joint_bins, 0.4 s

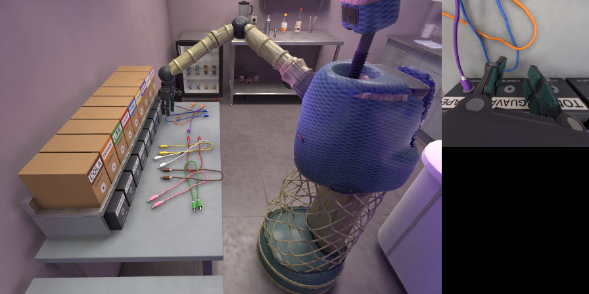R joints 132 50 24 89 -65 -58 44, 797 -535 931, 9 -5 -99, 44 90 0, 44. Torso joints 615. Base. Camera 675 780 1637, -12 -78 -61, -99 15 1

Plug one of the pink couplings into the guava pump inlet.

124 128 131 126 127 128 129 100 128 128 128 128
